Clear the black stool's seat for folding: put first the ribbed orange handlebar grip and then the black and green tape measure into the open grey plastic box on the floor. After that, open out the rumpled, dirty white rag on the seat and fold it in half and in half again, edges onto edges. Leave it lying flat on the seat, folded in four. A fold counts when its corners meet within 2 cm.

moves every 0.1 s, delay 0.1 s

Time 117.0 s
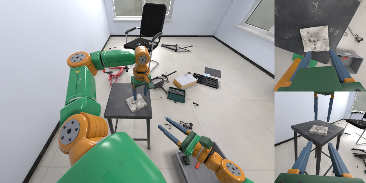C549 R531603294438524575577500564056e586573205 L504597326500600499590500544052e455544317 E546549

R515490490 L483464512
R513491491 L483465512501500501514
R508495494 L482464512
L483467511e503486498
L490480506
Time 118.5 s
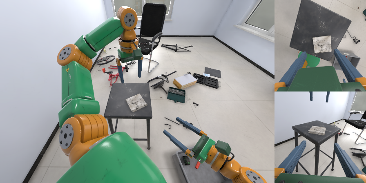C549 R538599290438525575577500564080e588568199 L494574335500600499590500544080e452538315 E546549

hold
hold
hold
hold
hold
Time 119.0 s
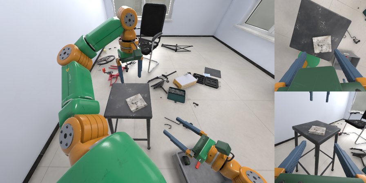C549 R538599290438525575577500564080e588568199 L494574335500600499590500544080e452538315 E546549

done
